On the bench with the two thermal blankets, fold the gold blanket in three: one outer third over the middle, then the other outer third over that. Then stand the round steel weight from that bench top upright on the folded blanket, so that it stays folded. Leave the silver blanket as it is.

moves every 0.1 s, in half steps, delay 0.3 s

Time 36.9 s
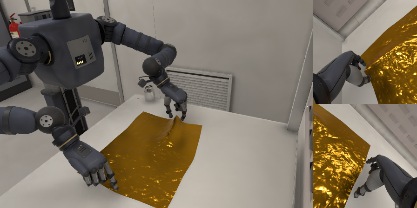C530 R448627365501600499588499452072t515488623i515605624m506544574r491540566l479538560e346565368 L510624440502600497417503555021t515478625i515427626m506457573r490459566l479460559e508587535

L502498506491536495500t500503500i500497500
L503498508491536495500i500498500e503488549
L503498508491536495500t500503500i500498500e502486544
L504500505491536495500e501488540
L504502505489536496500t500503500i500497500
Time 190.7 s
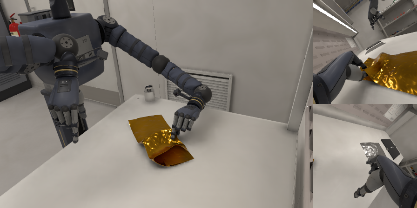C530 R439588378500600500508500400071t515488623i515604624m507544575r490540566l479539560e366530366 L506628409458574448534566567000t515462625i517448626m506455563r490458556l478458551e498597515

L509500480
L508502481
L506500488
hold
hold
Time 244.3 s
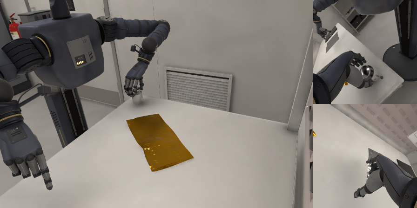C530 R418603352500600500564500423072t515488623i515606624m506544574r490540566l479539560e323567383 L466618491500600500571500571056t515488625i521417625m504417625r488416622l472414610e504568583

Li500505500m500505500r500505500
Lt500496500i500505500m500505500r500505500l500503500
Lt500496500i500505500m500505500r500505500l500503500
Lt500496500i500505500m500505500r500505500l500504500
Lt500495500i500506500m500505500r500505500
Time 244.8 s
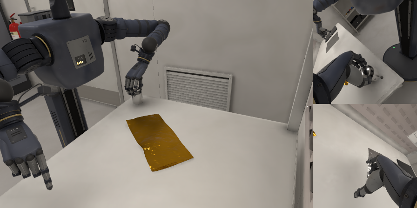C530 R418603352500600500564500423072t515488623i515606624m506544574r490540566l479539560e323567383 L466618491500600500571500571041t515482624i521426626m504425625r488425622l472421610e504567583

Lt500501500i500506500m500505500r500505500l500504500
Li500506500m499500500r500505500l500504500
Lt500496499i500502499m500502499r500506500l500506500
Lt501481496i500508497m500504498l501509500
Lt502469491i500515495m500508497
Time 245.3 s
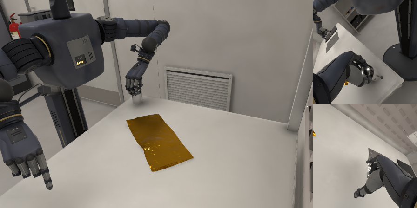C530 R418603352500600500564500423072t515488623i515606624m506544574r490540566l479539560e323567383 L466618491500600500571500571034t515481625i521433626m504430626r488432622l472426610e504567583

Lt503462487i499519494m500510497
hold
hold
hold
Lt506463487
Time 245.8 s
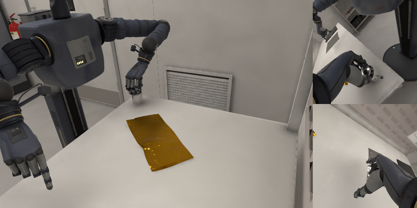C530 R418603352500600500564500423072t515488623i515606624m506544574r490540566l479539560e323567383 L466618491500600500571500571033t514480624i521433626m503430625r488438622l473436610e503567583

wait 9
L499500498
L499498498
L499496498
hold
L496494498
L497492500
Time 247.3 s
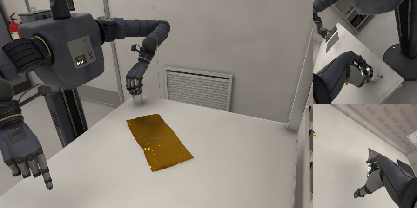C530 R418603352500600500564500423072t515488623i515606624m506544574r490540566l479539560e323567383 L466618491500600500571500571033t513479624i521432626m503429626r488438622l473436610e503567583

L499490498
L500488500
L500484500
L500478500
L497474500
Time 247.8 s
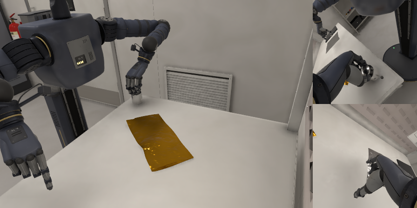C530 R418603352500600500564500423072t515488623i515606624m506544574r490540566l479539560e323567383 L466617491500600500571500571029t514475624i520434625m503428627r488438622l473436610e504567583

L497468500
L498474501
L500486500t503468488m502514495
hold
hold
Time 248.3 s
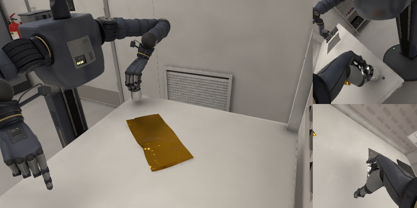C530 R418603352500600500564500423072t515488623i515606624m506544574r490540566l479539560e323567383 L466612491500600500571500571029t515475624i520434625m503428627r488438622l473436610e504565583

hold
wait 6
Lt502468488
hold
hold
hold
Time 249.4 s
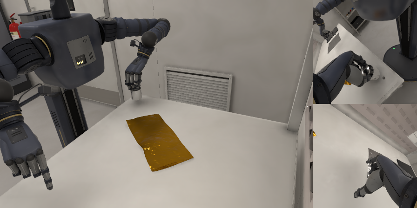C530 R418603352500600500564500423072t515488623i515606624m506544574r490540566l479539560e323567383 L466612491500600500571500571029t514475624i520434625m503428627r488438622l473436610e504565583

hold
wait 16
L503476488
L509460475
L515454460500498500500
L516458452500496500500
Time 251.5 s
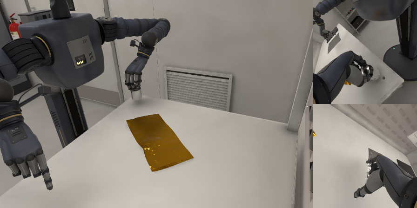C530 R418603352500600500564500423072t515488623i515606624m506544574r490540566l479539560e323567383 L466612491500600500571500571029t513475624i520434625m504427627r488438622l473436610e504565583

L516466446500492500500
L518474442500490500500
L522484431499486498500
L525490422499482498500e521492433
L525494416499480498500e518492429
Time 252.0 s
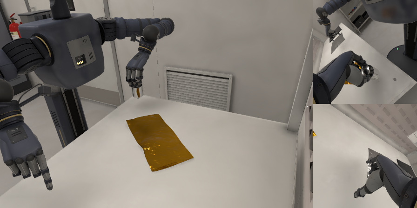C530 R418604352500600500564500423072t515488623i515606624m506544574r490540566l479539560e323567383 L470603481499600500569500573029t513475624i520434625m504427627r488438622l473436610e509563572

L526492413499478498500e514492425
L526494413500478500500e510496423
L526492413499480498500e507494425
L526494413499480498500e504494428
L526494413499478498500e501490428
